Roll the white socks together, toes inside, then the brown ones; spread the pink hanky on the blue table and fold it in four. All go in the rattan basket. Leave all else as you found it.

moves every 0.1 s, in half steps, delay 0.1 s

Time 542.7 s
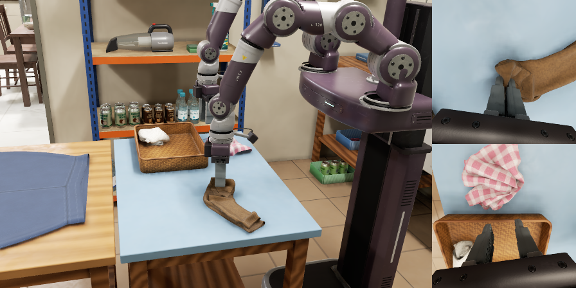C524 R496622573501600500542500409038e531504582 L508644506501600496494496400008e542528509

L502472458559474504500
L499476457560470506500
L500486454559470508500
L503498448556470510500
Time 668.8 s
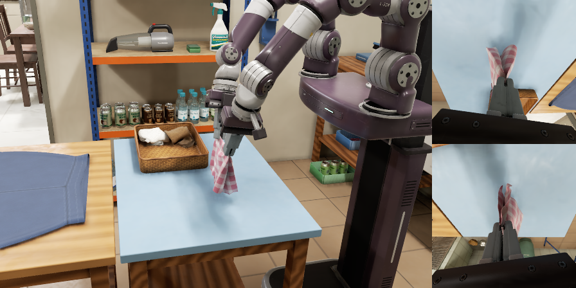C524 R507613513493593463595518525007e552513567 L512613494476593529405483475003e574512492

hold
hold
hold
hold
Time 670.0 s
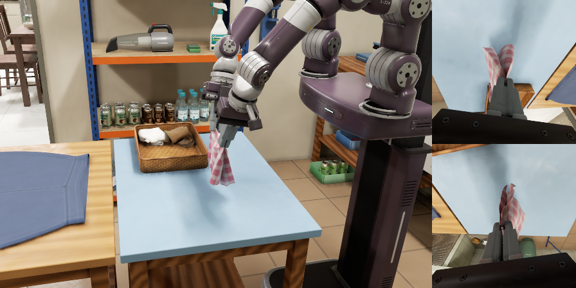C524 R503607516489592462594521525007e553511570 L508607497472592528405479475003e575510494

R439460559498502513500 L439458559496500514500
R431478570496502514500 L430474568497500515500
R426488577497500515500 L425488575497500515500
R423492576497500515500 L421492577497500515500
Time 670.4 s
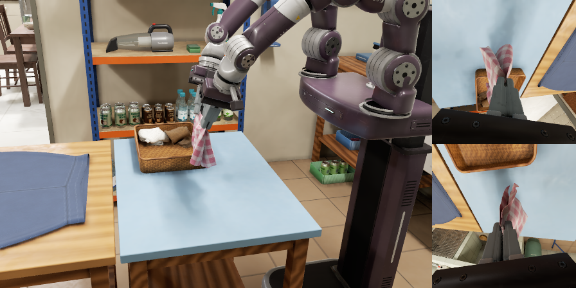C524 R489600529481589459592530524007e552508577 L494600510464590526408470476003e573509500

R421496573497500515500 L420496574497500515500
R419500572498502517500 L419500569496500518500
R416504571497502520500 L417504569497500520500
R417508569496502518500 L416506567497500520500
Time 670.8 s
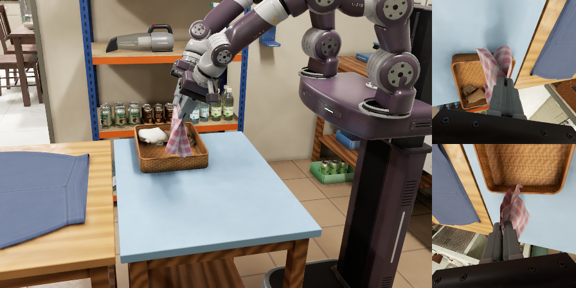C524 R472600544472586457588541523002e546512584 L477600525455586523411459477003e564513507

R419512565496500518500 L417512564496500518500
R425518559498500517500 L424520560496500518500
R437534548499502514500 L438536550497500515500
R453550535498502513500 L454550537498500513500
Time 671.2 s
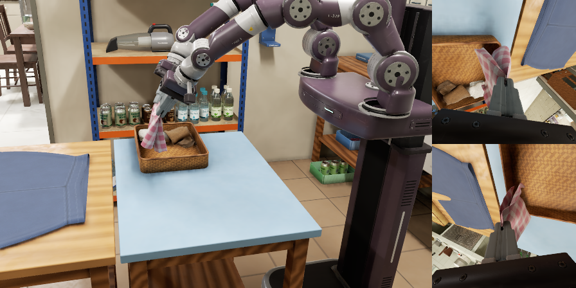C524 R455604557462581454583551522002e538520590 L460604538445581521417449479003e554523514

R475560525498502505500 L475562525
R494564519502502499500 L494566519500500500500
R519564514502500492500 L518566515502500492500
R538564511504500486500 L538564511504500486500
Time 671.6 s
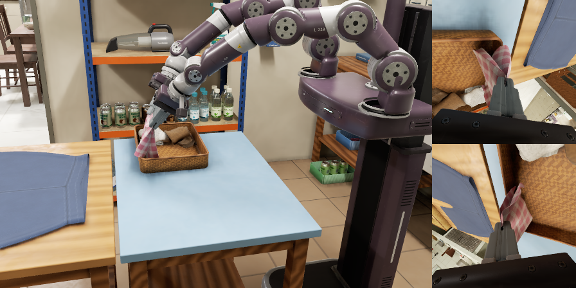C524 R451617563461580454582553521002e532531593 L456616543444580521418447479003e548534519

R550560512506500485500 L551564511506500485500
R554558511506502485500 L554560511506500485500
R554556511504502486500 L555558513504500486500
R554556511504500486500 L555556513504500486500
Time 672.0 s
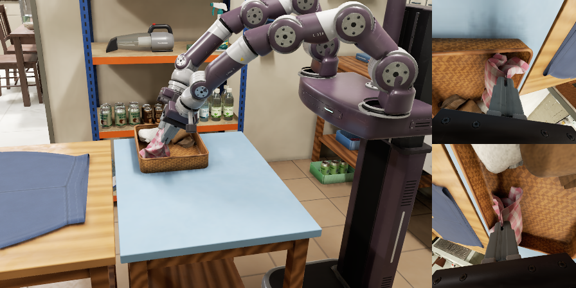C524 R460630565469585457588543522002e532535594 L465630546452585523413457477003e548540520

R555556513504500486500 L555556513504500486500
R552552512502500487500 L552552512502500487500
R549546510503500489500 L547546511503500489500
R541536507502500492500 L539536508502500492500
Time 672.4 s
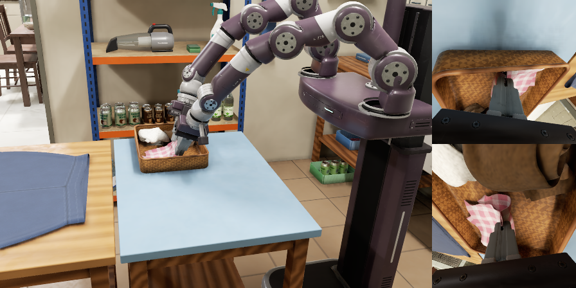C524 R471641568477588459591534523002e532539595 L476641549460588525409466477003e549544521

R527522503502500495500 L525522504502500495500
R513508502 L514508501
R504502500502500499500 L507502501
hold
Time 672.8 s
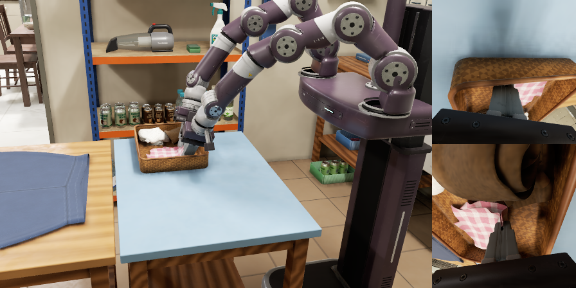C524 R475646569480589459592531523002e533541595 L480645550463589526408469476003e550546522

hold
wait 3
R504496498 L503498496
hold
L503496496
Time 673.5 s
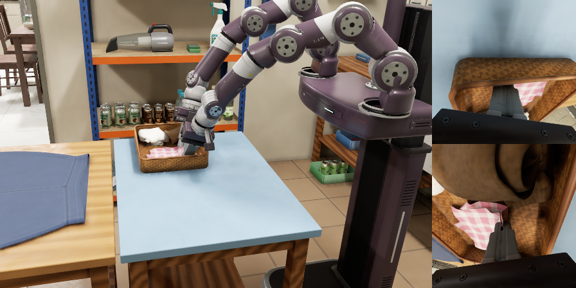C524 R475646569480589460592531524002e533541595 L480646550463589526408469476003e550546522

R504498498
hold
hold
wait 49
R502498499500500500509 L504498498500500500508
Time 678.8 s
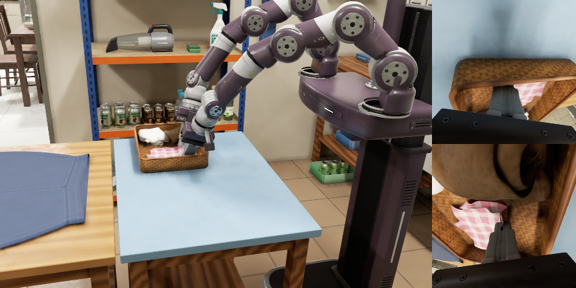C524 R475645569480589460592531524002e533541595 L480645550463589526408469476003e550546522

R504498498 L504498500
R506498499500498500511 L504498500500500500512
R509498500 L508498502502500499500
R514494501499500498505 L513496502501500497504
